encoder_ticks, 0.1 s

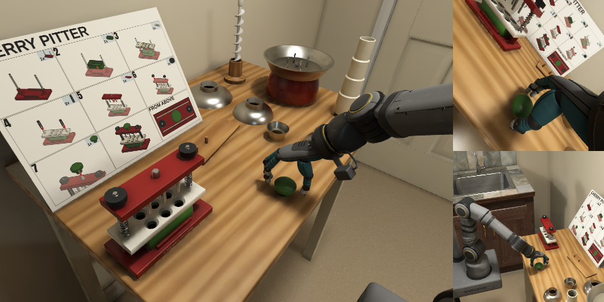R joints 36 -6 0 133 47 35 -79, 386 -135 29, 0 1 -100, 99 14 0, 60, tips 12 3 104, 20 75 105, 5 77 105. Torso joints 389. Base. Camera 230 303 456, 45 -64 -62, -79 -61 5
2458,1978,2046,3556,2588,2447,1146,60,12,3,104,20,75,105,5,77,105,389,0,0,2048

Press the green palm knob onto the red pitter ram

2457,1980,2046,3558,2592,2443,1141,37,12,17,104,20,62,105,5,64,105,389,0,0,2048
